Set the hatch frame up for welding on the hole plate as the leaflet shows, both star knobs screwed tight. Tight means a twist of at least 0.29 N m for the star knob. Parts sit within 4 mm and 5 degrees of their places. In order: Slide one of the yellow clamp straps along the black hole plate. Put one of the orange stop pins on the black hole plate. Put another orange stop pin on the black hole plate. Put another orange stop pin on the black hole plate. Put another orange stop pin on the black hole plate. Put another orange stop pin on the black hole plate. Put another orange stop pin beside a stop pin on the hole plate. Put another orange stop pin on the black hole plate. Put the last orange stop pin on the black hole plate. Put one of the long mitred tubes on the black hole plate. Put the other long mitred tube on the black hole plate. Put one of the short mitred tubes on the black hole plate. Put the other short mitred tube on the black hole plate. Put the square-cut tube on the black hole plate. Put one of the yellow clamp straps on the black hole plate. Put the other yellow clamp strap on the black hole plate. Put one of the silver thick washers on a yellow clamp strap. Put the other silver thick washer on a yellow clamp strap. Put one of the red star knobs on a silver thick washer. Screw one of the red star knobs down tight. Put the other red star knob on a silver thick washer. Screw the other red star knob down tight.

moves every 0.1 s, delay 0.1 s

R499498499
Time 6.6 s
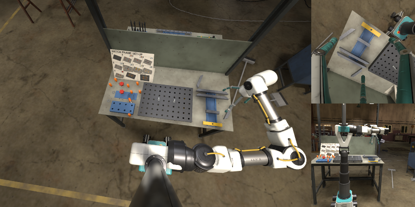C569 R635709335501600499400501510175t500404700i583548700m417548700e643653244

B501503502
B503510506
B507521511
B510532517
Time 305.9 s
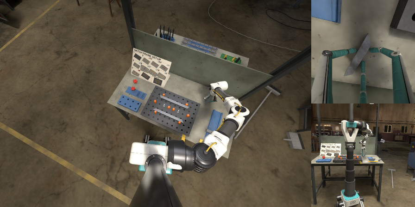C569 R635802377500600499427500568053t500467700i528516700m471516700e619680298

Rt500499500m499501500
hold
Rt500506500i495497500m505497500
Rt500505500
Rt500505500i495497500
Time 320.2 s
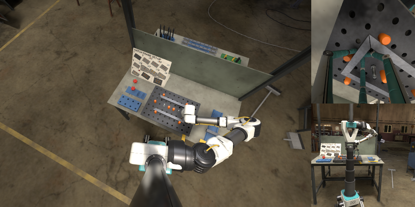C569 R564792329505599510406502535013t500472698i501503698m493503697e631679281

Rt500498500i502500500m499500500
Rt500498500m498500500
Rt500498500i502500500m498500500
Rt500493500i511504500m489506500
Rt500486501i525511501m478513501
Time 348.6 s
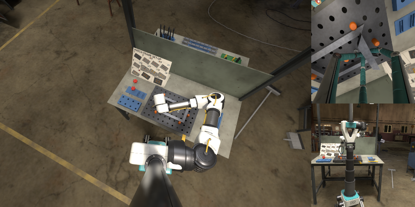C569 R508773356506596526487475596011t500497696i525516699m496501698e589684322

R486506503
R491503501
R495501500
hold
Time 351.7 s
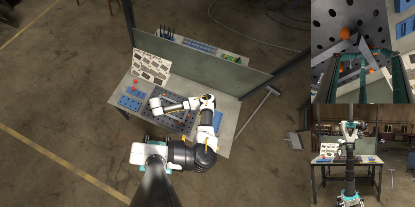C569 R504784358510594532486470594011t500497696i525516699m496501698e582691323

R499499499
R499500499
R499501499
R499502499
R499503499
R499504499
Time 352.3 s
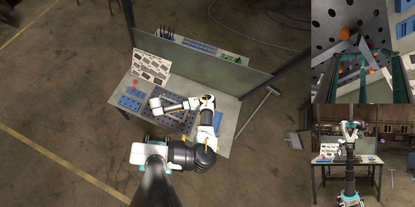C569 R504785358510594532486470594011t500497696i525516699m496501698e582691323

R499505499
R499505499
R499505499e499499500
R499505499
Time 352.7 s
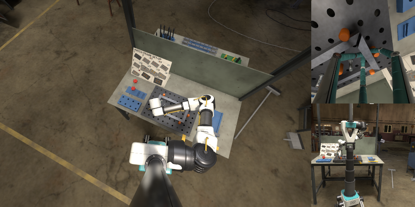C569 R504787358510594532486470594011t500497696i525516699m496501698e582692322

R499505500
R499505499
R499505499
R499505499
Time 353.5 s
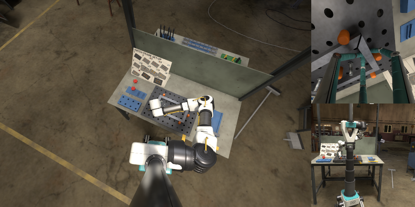C569 R504791358510594532486470594011t500497696i525516699m496501698e581694322

R499500500
hold
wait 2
R499500499498500500500
R500500499497500501500
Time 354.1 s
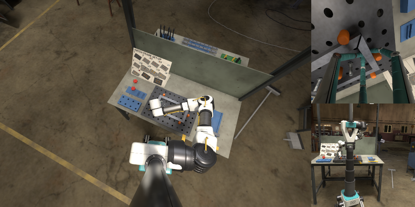C569 R504791358510594532486470594011t500497696i525516699m496501698e581694322

R500500500494500502500
R501500500492500503500
R501499501491500504500
R501499501490500505500
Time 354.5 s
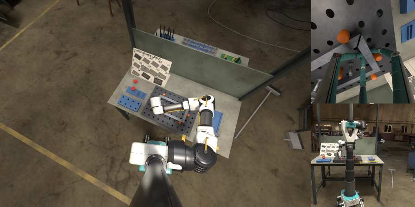C569 R504791358507596525487476596011t500497696i525516699m496502698e582693322

R500499501489500505500
R500499501488500505500
R500500501489500505500
R500500501490500505500
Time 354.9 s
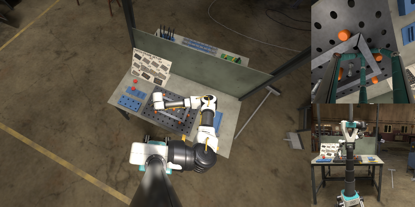C569 R504791358501599513488487598011t500497696i525516699m496502698e585691322

R499500501491500504500
R499500500493500503500
hold
hold
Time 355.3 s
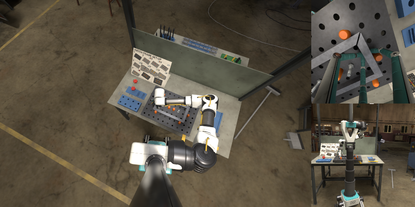C569 R504791358496600504488496599011t500497696i524516699m496502698e586690322

hold
R499500499
Re499497502
hold
hold
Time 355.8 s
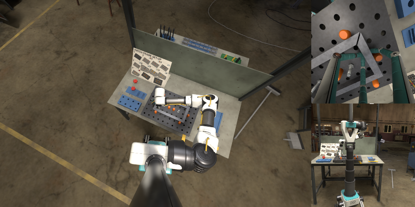C569 R504791358496600503488496599011t500497696i524516699m496502698e586689322

hold
R499498499
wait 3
R499499499t500519492i471481489m527485485
Rt500503499i495497499m505497498
Rt500499500i501500500m499500500
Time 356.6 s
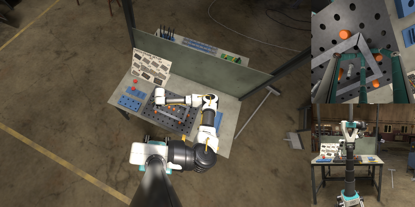C569 R504791358496600503488496599012t500497696i525517699m496502698e586688322

Rt500499500i501501500m499501500
Rt500499500i501500500m499501500
Rt500498500i501501500m499501500
Rt500489501i504501500m493504500
Rt500485502i504501500m489507500
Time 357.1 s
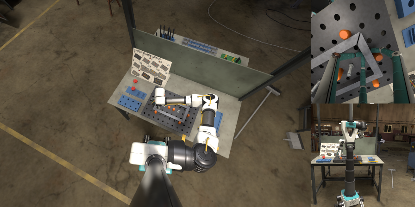C569 R504791358496600503488496599022t500491697i528519700m492504699e586688322

Ri502500500m490506500
Ri499498500
Rt500499501i498498500
Ri497497500
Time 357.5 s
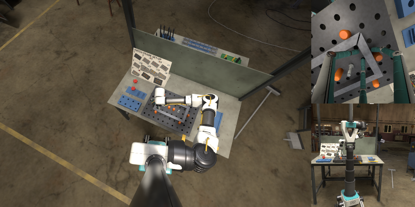C569 R504791358496600503488496599038t500479699i530518700m482510699e586688322

Ri496497500
Ri496497500m499501500
Ri496498500
Ri496498500
hold
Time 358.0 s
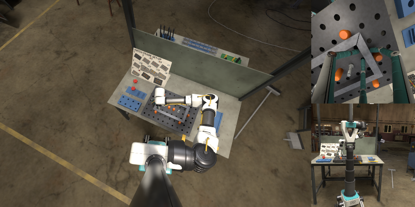C569 R504791358496600503488496599036t500479700i526515700m481511699e586688322

hold
R499500500t500495500i502502499m496502500
R498500500i503502499
R496500500t500495500i504503499m496502500
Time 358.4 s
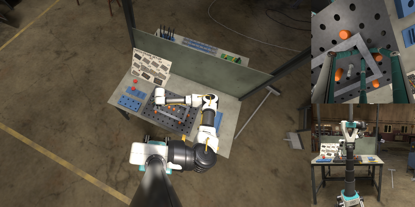C569 R504791358496600503488496599039t500476700i526515700m479512699e586689322

R495500500t500496500i504502500m497502500
R495499500i502501500m497502500
R496498501t500498500i500499500
Ri498499500
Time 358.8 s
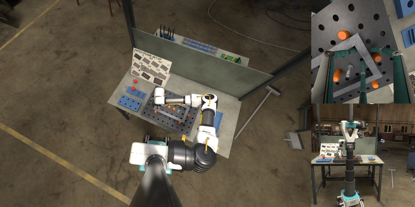C569 R503791359496600503488496599048t500471700i530517699m475514699e585689323

R498497500i497498500
Ri496498500
hold
hold
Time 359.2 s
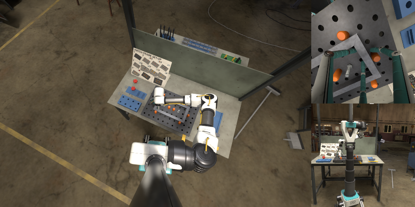C569 R503791359496600503488496599047t500471700i527516699m475515699e584689323

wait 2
R498499499499501500500
R497499500499502500500
hold
R497500501500502500500
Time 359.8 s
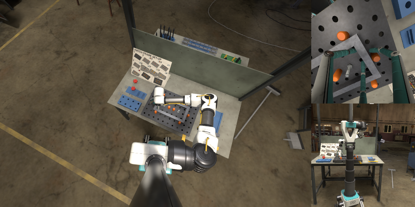C569 R502791359496600502489497599046t500471700i526515699m474515699e584689323

hold
hold
R498499500
hold
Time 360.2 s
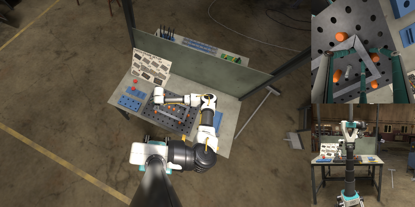C569 R502791359496600503491497600046t500471700i526515699m474515699e584689323

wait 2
R500491499
R501482499
R504471499
R508465497
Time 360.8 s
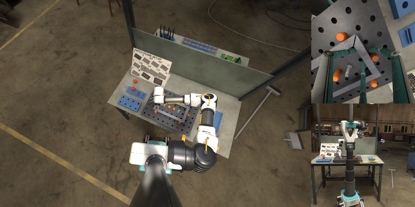C569 R502789359496600503491497600046t500471700i526515699m474515699e584688323

R518461494
R531463488t500499500e536476490
R544471484500502500500
R553481480500504501500i501501500m499501500
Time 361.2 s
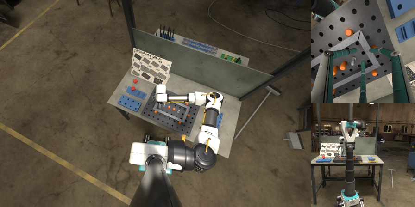C569 R509776357496600503491496600046t500470700i526515699m474515699e596680320

R558490477500506501500
R560496476499507502500t500499500i502501500m498501500e555490458
R560499476499507502500m499500500
R559500476499508503500t500498500m499500500
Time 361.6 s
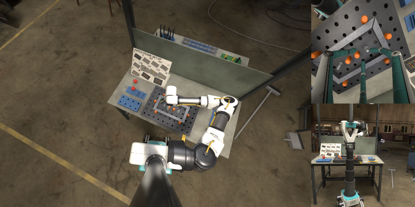C569 R528773350494600503497496600049t500469700i527516699m473516699e613677308

R558500474500508502500
R559501472500508502500t500498500i501501500m499501500
R560502471500508502500t500499500e542486441
R560503472500508503500t500499500i502501500m498501500
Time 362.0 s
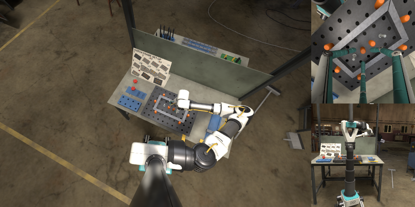C569 R544774343492600504505497600051t500468700i528516699m473516699e624675295

R560502475500508503500
R560501477500508503500t500499500
R561499477499508502500t500499500
R561498476499508502500
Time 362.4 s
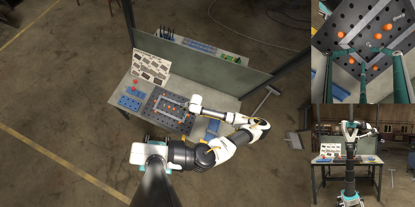C569 R564775335489599505514497599054t500467700i529517699m471517699e636670275

R559498473500508502500
R555499469500508502500t500499500i501501500m499501500
R554500465500507502500
R554501463500507502500
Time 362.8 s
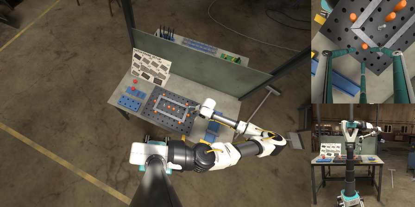C569 R586775326486599506524498597056t500466700i530517699m470517699e642663251

R554501461500507502500
R553501460500507502500t500499500i501500500m499501500
R553502460500507502500e497481448
R553503461500507502500m499500500
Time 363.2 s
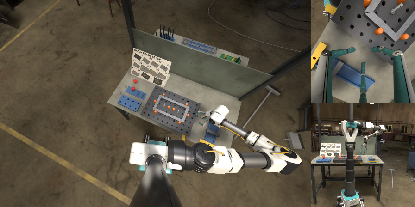C569 R601775315484598507531499595057t500465700i530518699m470518699e643657237

R554504462500507502500
R553504462500506502500t500499500i501501500m499500500e493487462
R552505464499505501500
R548507467500504501500
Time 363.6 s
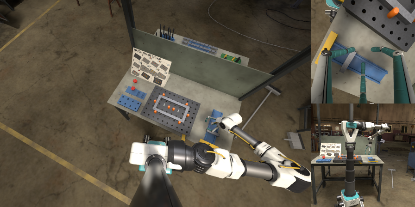C569 R621776302482598508539499592059t500464700i531518699m469518699e640650220

R544508472
R539509477
R534509482
R527509485
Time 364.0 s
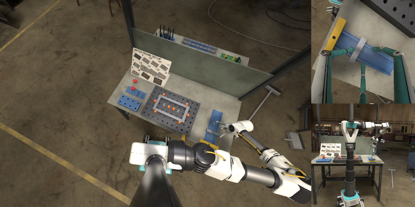C569 R635779293481598509541500591060t500464700i531518699m469518699e639648216

R521508487
R515506490
R509503493
hold
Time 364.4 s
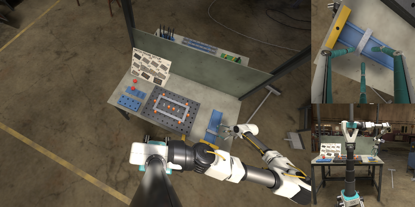C569 R643782289481598509542500591060t500464700i531518699m469518699e639648216

hold
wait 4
R498498501
hold
hold
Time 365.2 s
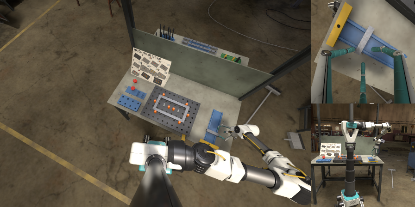C569 R643782289481598509542500591060t500464700i531518699m469518699e639648216

R498500500
R498503500
R498505500
R497506500
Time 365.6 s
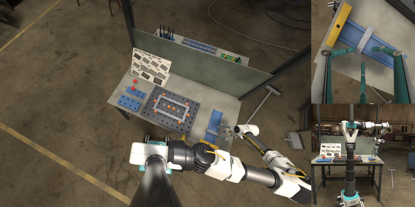C569 R643783289481598509541500591060t500464700i531518699m469518699e639648216

R497506500
R497506499
R497506499
R497506499499501500500
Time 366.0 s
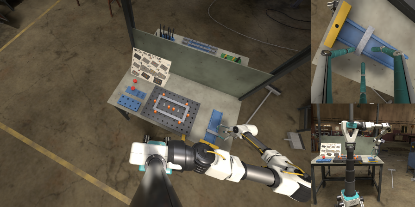C569 R643785289481598509541500591060t500464700i531518699m469518699e639649218

R497507500
R497507500
R497507500
R497507500
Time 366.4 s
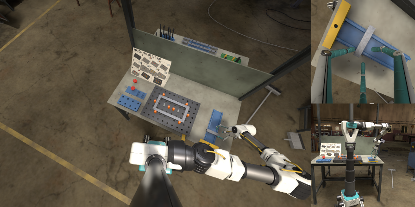C569 R642788289481598508542501591060t500464700i531518699m469518699e640649220

R497507500
R497507500
R497506500
R497506500
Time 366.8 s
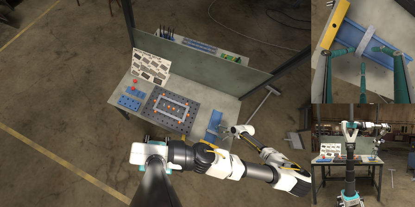C569 R642790289481598508542501591060t500464700i531518699m469518699e640650222

R496506500
R496506500
R497506500
R497506500
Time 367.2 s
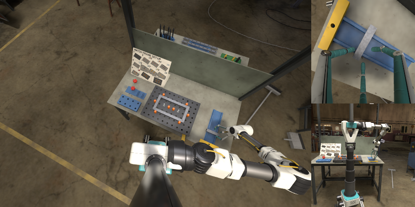C569 R641793289481598508542501591060t500464700i531518699m469518699e641651223

R497506500
R497506500
R497506499
R498504499
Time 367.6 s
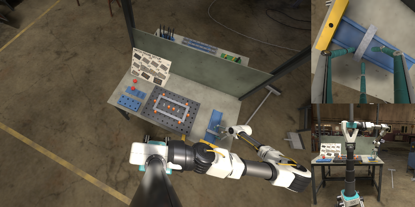C569 R641796290481598508542501591060t500464700i531518699m469518699e641653225

hold
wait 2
Rt500502500i499499500m501499500
Rt500508500i494497500m506497500
Rt500512500i490494500m510494500
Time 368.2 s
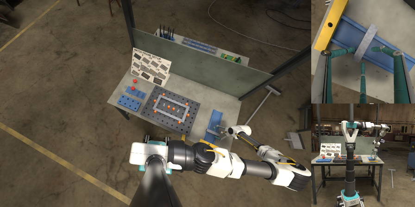C569 R641796289481598508542501591060t500464700i531518699m469518699e641653226

Rt500512500i490494500m510494500
Rt500498500i490494500m510494500
Ri490494500m510494500
Ri490494501m510494500
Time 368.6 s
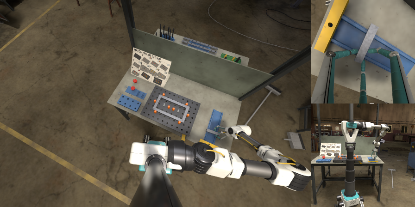C569 R641796289481598508542501591035t500472700i519511699m481511700e641653226

Rt500505499i497498499m503498499
Rt500523494i482489491m519489491
Rt500537487i466480480m535480480
Rt500540484i460475475m540474475
